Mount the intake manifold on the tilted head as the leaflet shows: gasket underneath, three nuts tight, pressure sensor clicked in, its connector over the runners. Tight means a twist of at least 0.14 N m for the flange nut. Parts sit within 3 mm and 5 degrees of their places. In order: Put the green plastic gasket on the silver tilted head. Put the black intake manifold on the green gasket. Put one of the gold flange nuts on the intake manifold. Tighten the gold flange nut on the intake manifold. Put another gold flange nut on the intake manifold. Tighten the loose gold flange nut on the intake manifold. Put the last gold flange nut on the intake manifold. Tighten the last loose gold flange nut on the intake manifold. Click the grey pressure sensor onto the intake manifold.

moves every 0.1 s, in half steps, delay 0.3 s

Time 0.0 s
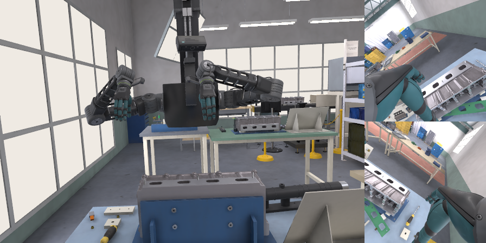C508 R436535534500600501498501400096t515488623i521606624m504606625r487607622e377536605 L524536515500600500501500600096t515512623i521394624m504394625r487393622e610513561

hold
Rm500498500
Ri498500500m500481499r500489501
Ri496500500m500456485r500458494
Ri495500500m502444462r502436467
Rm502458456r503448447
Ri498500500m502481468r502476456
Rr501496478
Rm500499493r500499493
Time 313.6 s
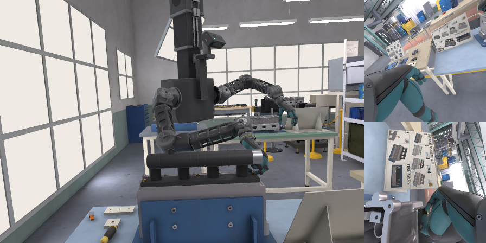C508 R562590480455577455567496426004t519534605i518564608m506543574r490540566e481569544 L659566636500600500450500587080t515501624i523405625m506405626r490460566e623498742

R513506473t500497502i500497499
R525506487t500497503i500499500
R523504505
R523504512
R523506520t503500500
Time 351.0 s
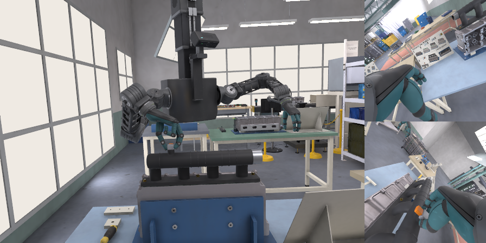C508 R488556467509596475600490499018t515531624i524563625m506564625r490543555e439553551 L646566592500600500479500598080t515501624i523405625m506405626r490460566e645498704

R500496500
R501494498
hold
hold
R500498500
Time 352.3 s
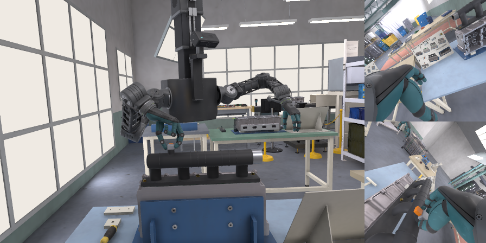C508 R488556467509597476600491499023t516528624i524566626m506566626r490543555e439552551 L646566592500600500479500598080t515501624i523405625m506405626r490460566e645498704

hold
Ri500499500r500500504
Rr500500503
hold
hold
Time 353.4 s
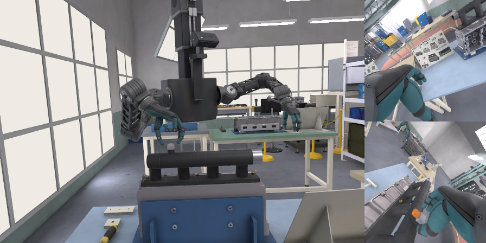C508 R488551469509597476600491499042t515518624i524575625m506576626r490541566e439551550 L646566592500600500479500598080t515501624i523405625m506405626r490460566e645498704

R501462595e462520526
R502462596e448506526
R504464598e436490526
R503466592e446490522
R503480559
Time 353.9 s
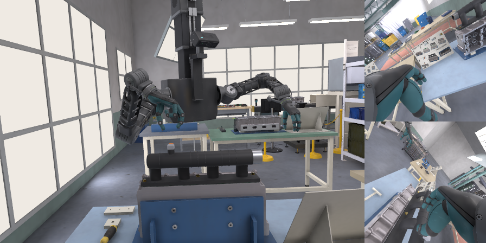C508 R488540490509596475600491499042t515518624i524575625m506576626r490541566e432555555 L646566592500600500479500598080t515501624i523405625m506405626r490460566e645498704

hold
R502498501
hold
hold
hold
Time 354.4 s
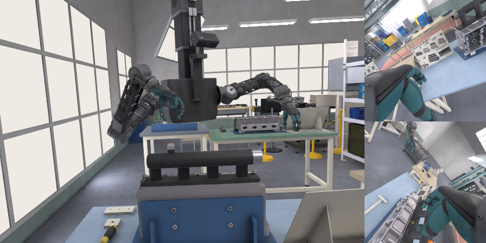C508 R489535505509597476600491499042t515518624i524575625m506576626r490541566e422554560 L646566592500600500479500598080t515501624i523405625m506405626r490460566e645498704

hold
hold
hold
hold
hold
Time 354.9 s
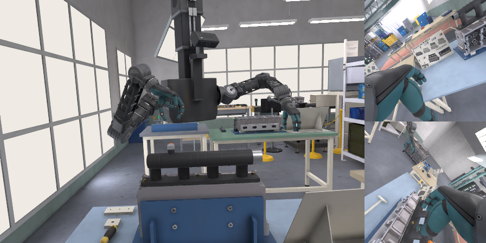C508 R489534505509597476600490499042t516518624i524575625m506576626r490541566e422554559 L646566592500600500479500598080t515501624i523405625m506405626r490460566e645498704

hold
hold
hold
hold
hold
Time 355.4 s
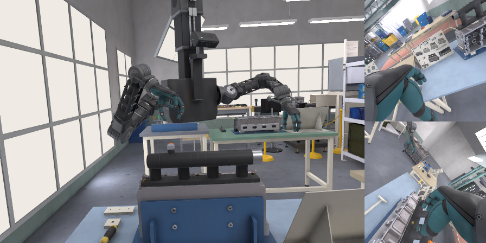C508 R489534505509597476600490499042t516518624i524575625m506576626r490541566e422554559 L646566592500600500479500598080t515501624i523405625m506405626r490460566e645498704

done
